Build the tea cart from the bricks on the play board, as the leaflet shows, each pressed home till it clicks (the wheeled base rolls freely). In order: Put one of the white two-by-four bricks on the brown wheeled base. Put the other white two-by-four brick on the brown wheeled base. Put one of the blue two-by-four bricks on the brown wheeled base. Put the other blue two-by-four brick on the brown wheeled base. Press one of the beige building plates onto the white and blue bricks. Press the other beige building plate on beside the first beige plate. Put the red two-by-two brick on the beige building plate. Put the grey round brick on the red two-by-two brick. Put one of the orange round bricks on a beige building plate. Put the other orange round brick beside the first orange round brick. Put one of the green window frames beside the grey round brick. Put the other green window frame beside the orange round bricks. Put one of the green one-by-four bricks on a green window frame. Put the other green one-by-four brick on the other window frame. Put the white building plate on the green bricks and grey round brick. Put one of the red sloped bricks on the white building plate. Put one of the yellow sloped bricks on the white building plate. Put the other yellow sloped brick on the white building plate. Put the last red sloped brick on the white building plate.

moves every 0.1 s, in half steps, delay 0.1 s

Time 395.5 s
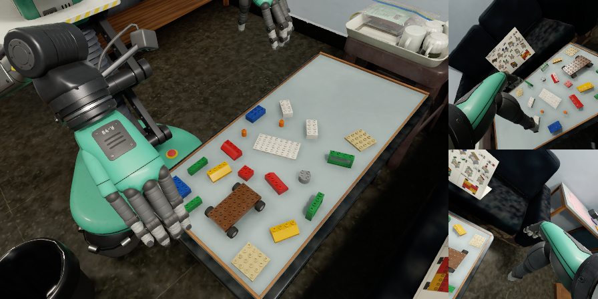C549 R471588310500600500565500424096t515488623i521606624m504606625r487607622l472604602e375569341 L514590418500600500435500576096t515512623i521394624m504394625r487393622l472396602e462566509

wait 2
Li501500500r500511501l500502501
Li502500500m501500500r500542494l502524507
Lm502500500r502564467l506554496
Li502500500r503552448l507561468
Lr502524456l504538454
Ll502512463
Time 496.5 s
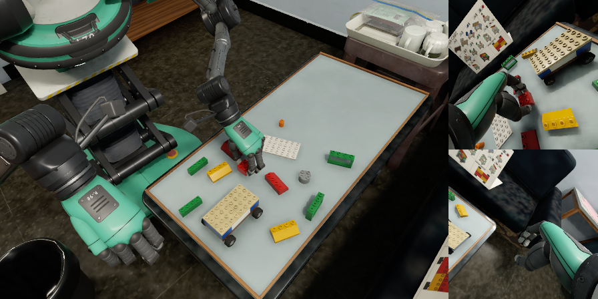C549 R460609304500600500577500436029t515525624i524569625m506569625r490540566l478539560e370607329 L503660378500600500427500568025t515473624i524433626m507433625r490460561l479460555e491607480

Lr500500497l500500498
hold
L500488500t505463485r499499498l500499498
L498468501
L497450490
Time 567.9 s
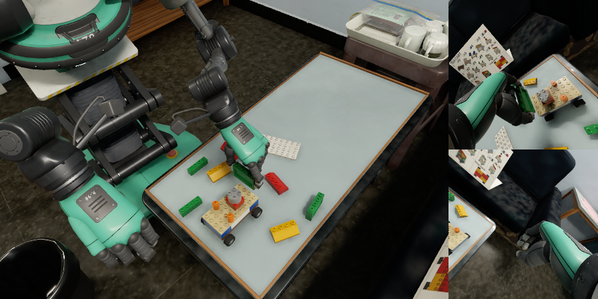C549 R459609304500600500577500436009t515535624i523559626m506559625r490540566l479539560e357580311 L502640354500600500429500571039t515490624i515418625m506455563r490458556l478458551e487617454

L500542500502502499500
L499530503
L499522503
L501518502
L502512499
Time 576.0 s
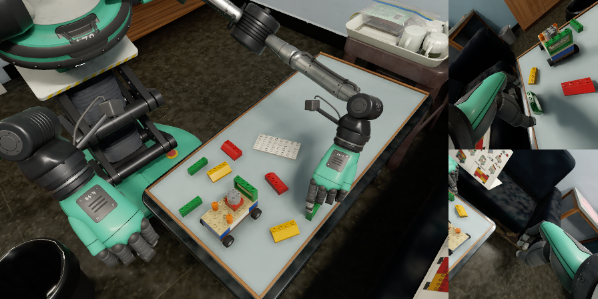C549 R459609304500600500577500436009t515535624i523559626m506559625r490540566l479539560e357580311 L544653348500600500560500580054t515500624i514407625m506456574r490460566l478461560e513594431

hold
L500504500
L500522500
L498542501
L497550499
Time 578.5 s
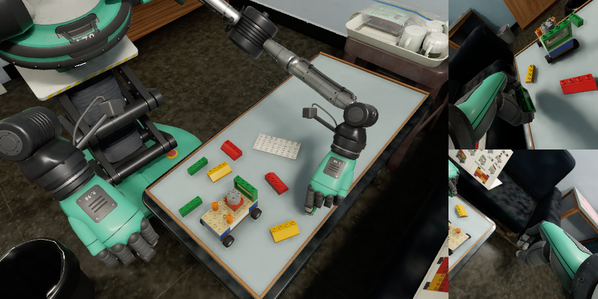C549 R459609304500600500577500436009t515535624i523559626m506559625r490540566l479539560e357580311 L544658348500600500560500580038t515489624i515417625m506456566r490460559l479461553e512595430

L492484494501492502500m500500497r500499498
L479472486500484500500
L461466475500468500500m500499498l500499499
L440466464500454500500r499499499
L430466459501444502500
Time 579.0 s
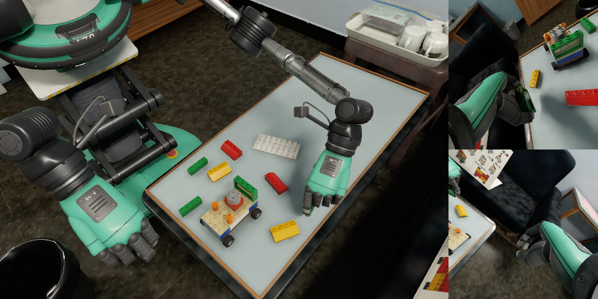C549 R459609304500600500577500436009t515535624i523559626m506559625r490540566l479539560e357580311 L539653345500600500549500587038t515489624i515417625m506456563r490459557l479460552e511597434

L423464455501440502500
L418464461501438502500
L413466469499438503500
L405466480499438503500
L400466488501436502500
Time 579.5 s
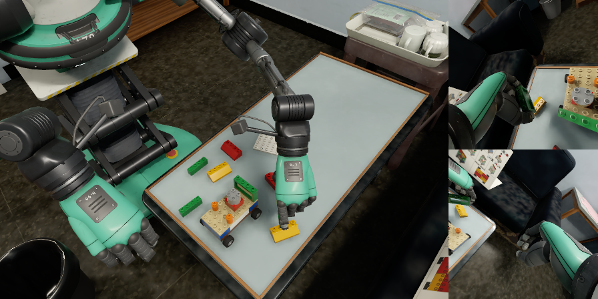C549 R459609304500600500577500436009t515535624i523559626m506559625r490540566l479539560e357580311 L518644334498600501497499600038t515489624i515417625m506455562r490458556l478459551e506604441

L396464497500436500500
L395464506500438500500
L405474511501444502500
L420490511501450502500
L441510506502464499500
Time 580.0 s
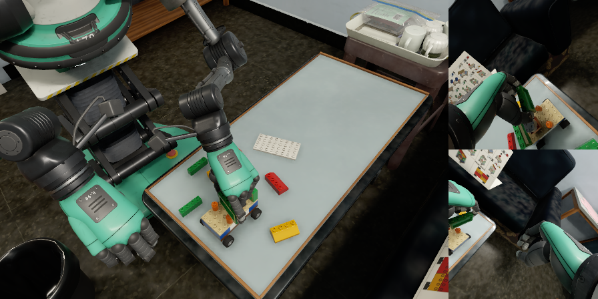C549 R459609304500600500577500436009t515535624i523559626m506559625r490540566l479539560e357580311 L491635334497600498443500582038t515489624i515417625m506455562r490458556l478459551e492614436

L463522501502480499500
L484522501503490501500
L494516502
Le506498500
L500502500
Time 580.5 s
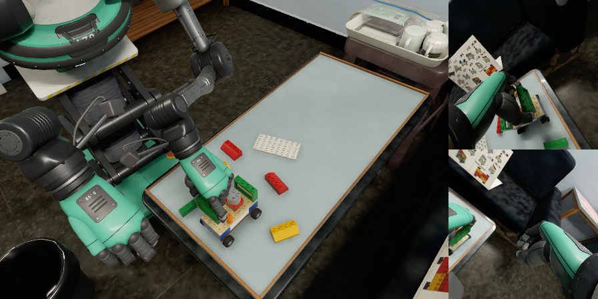C549 R459609304500600500577500436009t515535624i523559626m506559625r490540566l479539560e357580311 L482639334497600497429500570038t515489624i515417625m506455562r490458556l478459551e484617433

hold
hold
L499518504499504498500
L498538507499506498500
L498540507
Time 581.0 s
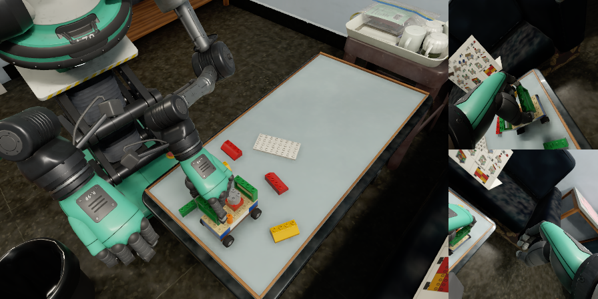C549 R459609304500600500577500436009t515535624i523559626m506559625r490540566l479539560e357580311 L482641335498600498429500571038t515489624i515417625m506455562r490458556l478459551e485617434

L497528503
L497522503
L498518501
L500512500
L497506499498500501500
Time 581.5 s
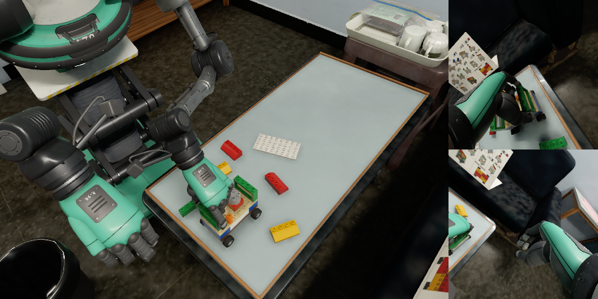C549 R459609304500600500577500436009t515535624i523559626m506559625r490540566l479539560e357580311 L482649336498600498431500572038t515489624i515417625m506455562r490458556l478459551e484618437

L497504499
L499506498
L501504497
L503500497
hold
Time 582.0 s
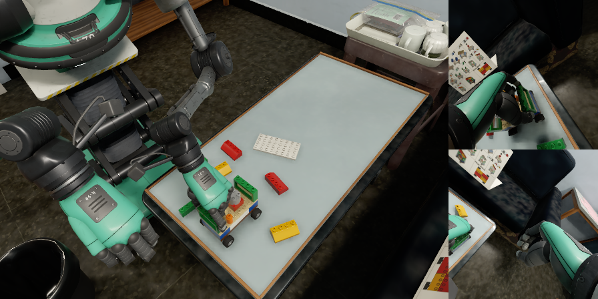C549 R459609304500600500577500436009t515535624i523559626m506559625r490540566l479539560e357580311 L481651335498600497431501572039t515490624i515417625m506455562r490458556l478459551e484618437

L504500499
L503502501
L499502503
L497502503
hold
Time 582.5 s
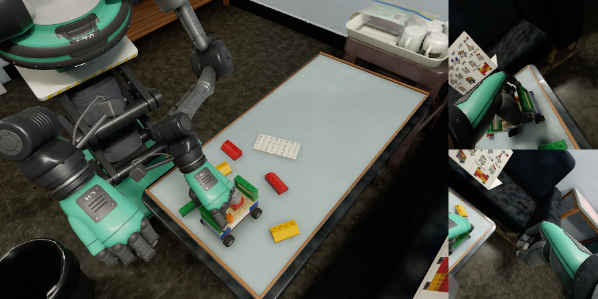C549 R459609304500600500577500436009t515535624i523559626m506559625r490540566l479539560e357580311 L482651335498600497430501572038t515489624i515417625m506455562r490458556l478459551e484618437

hold
L499496503
L499490503
L501490502
L501496504
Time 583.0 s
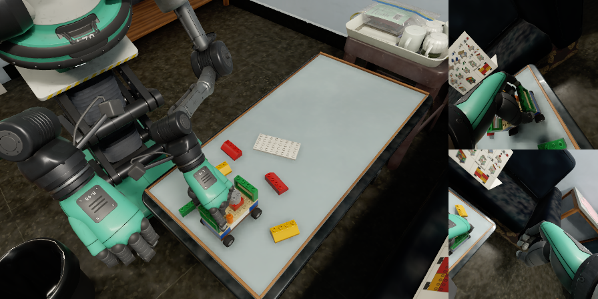C549 R459609304500600500577500436009t515535624i523559626m506559625r490540566l479539560e357580311 L482650335498600497431501572038t515489624i515417625m506455562r490458556l478459551e484618437

L501502502
L500504500
L500504500
L498506501
L500504500
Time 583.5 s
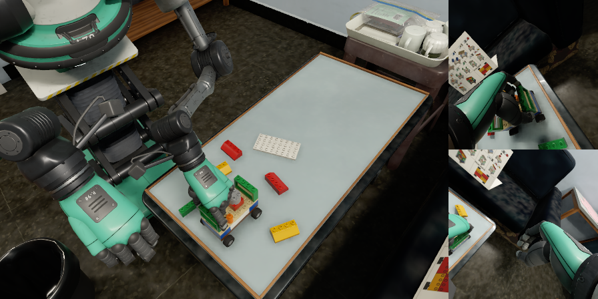C549 R459609304500600500577500436009t515535624i523559626m506559625r490540566l479539560e357580311 L482650335498600497431501572038t515489624i515417625m506455562r490458556l478459551e484618437

L503500497
L505500496
hold
L500500500
L499500503
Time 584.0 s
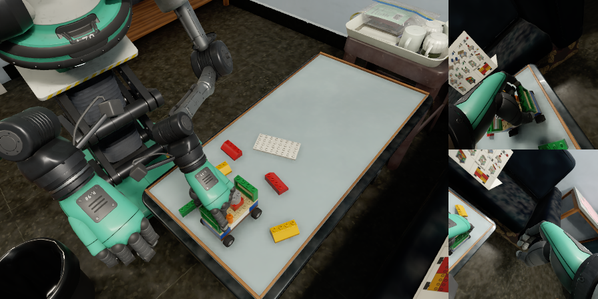C549 R459609304500600500577500436009t515535624i523559626m506559625r490540566l479539560e357580311 L482651335498600497431500572039t515490624i515417625m506455562r490458556l478459551e484618437

hold
hold
hold
L499504503497500499500t501470494i503530494m500500501r500499500
L497512503494500495500t502468494i504532494l500499500
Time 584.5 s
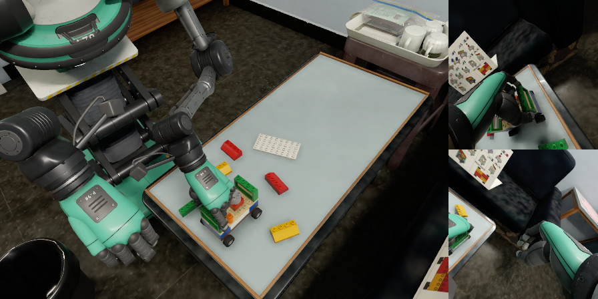C549 R459609304500600500577500436009t515535624i523559626m506559625r490540566l479539560e357580311 L482651335498600497431501572039t515490624i515417625m506455562r490458556l478459551e484618437

L497516503494500494500i504533493
L497516503493500492500t502468494
hold
L501514502506502505500
L504514499512502511500
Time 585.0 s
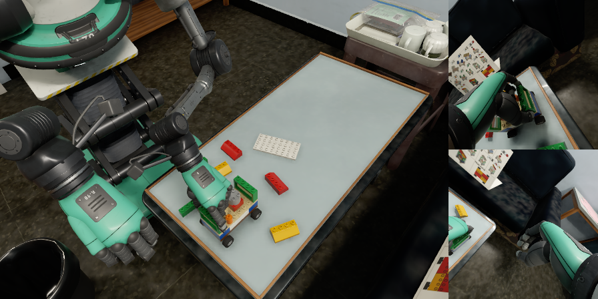C549 R459609304500600500577500436009t515535624i523559626m506559625r490540566l479539560e357580311 L482651335503600491431508572038t515489624i516417625m506455563r490457556l478458551e483619440

L506512498514500512500
L504512499512500511500
L502510499508500506500
L501510502503500501500i502531494
L497510505496500495500
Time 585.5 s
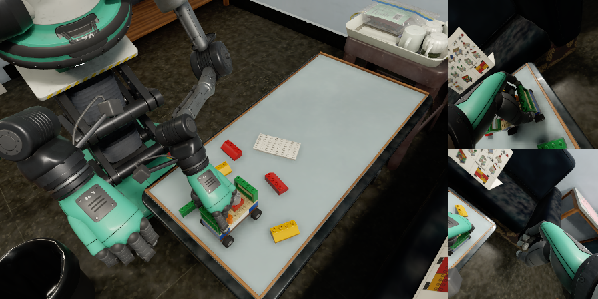C549 R459609304500600500577500436009t515535624i523559626m506559625r490540566l479539560e357580311 L482652335494600500431496572038t515490624i516418625m506455563r490457556l478458551e484618436

L495510506491500490500t502469494i502529494
L495510506491500490500
hold
L501512502503500501500t504469494i504532494
L504512499508500506500
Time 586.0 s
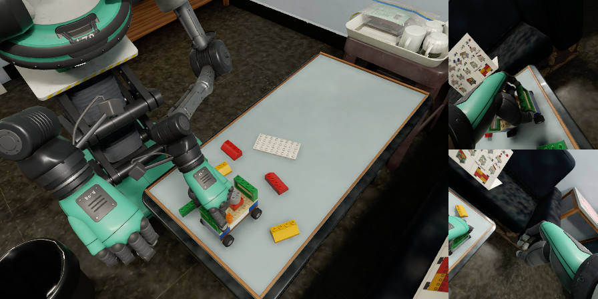C549 R459609304500600500577500436009t515535624i523559626m506559625r490540566l479539560e357580311 L482652335500600493431505572038t514489624i514417625m506455563r490457556l478458551e483619439

L502510499508500506500
hold
L501510502499500498500
hold
L501510504499498498500
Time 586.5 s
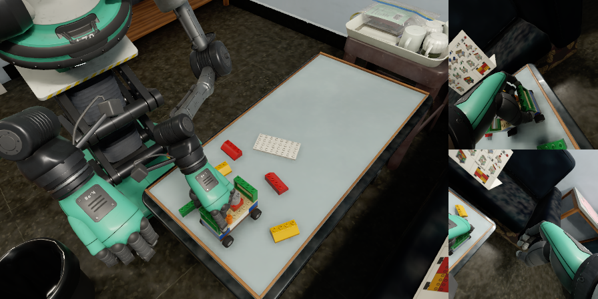C549 R459609304500600500577500436009t515535624i523559626m506559625r490540566l479539560e357580311 L482652335497600497431500573038t516489624i515417625m506455563r490457556l478458551e483619438

hold
hold
hold
L500502500
L501502502t502476496i502525496
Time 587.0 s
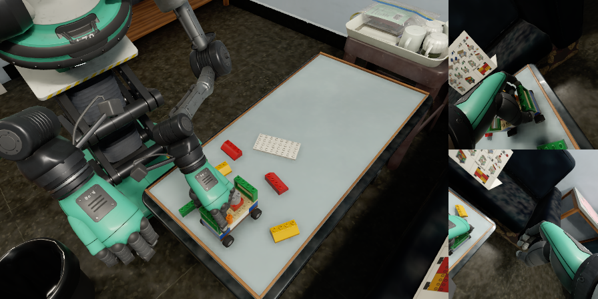C549 R459609304500600500577500436009t515535624i523559626m506559625r490540566l479539560e357580311 L482652335498600496431501572038t515489624i515417625m506455563r490457556l478458551e483619438

Lt500492500i500509500
L499502503500500500500t500501500i500499500
L498502501t500501500i500499500
Lt500502500i500499500
Lt500502500i500499500
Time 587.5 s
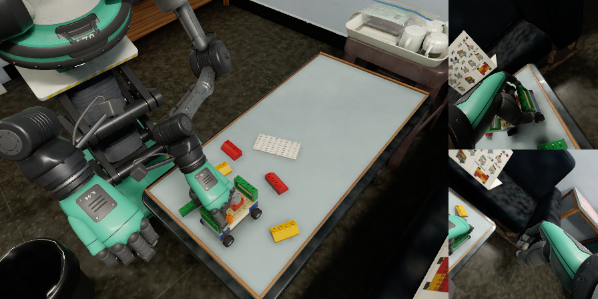C549 R459609304500600500577500436009t515535624i523559626m506559625r490540566l479539560e357580311 L482652335498600496431501572041t515490624i515414625m506455563r490457556l478458551e483619438

Lt500507500i500495500m500500502r500501501l500501501
Lt500510500i500490500m500501505r500502504l500500503
Lt500508500i500492500m500500506r500501503l500501504
Lt500503500i500498500m500500506r500501507l501502506
Lm500500505r500501505
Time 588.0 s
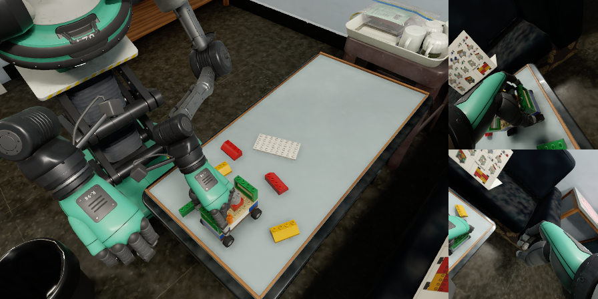C549 R459609304500600500577500436009t515535624i523559626m506559625r490540566l479539560e357580311 L482652335498600496431501572054t515500624i515405625m506456568r490459559l478458554e483619438

Lm500501505r500501505l501500502
L500498500r500500502l500500501
Lr500500502l500500501
L501496502l501501502
L501494502
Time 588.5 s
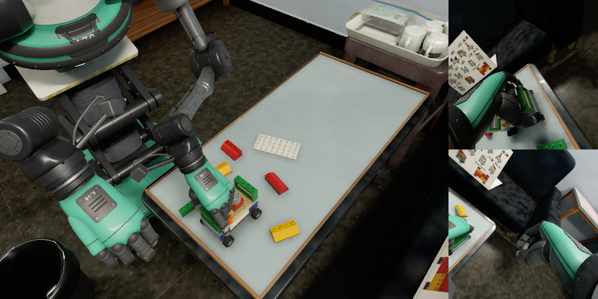C549 R459609304500600500577500436009t515535624i523559626m506559625r490540566l479539560e357580311 L482652335498600496431501572053t515500624i515406625m506457574r490460565l478460558e483619438

L499494503
hold
L500498500
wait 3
Rt499495501i500507501m499497498
Rt499481503i499522503m499487485
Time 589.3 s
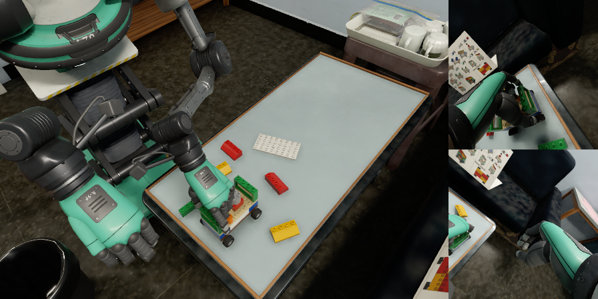C549 R459609304500600500577500436009t515535624i523559626m506559625r490540566l479539560e357580311 L482651336498600496431501572053t515500624i515406625m506457574r490460566l479461560e483619438

Rt500465501i496536501m499483467
Rt500461498i492537497m500489457
Rt500470496i493525495m501498467
Rm501501484
hold
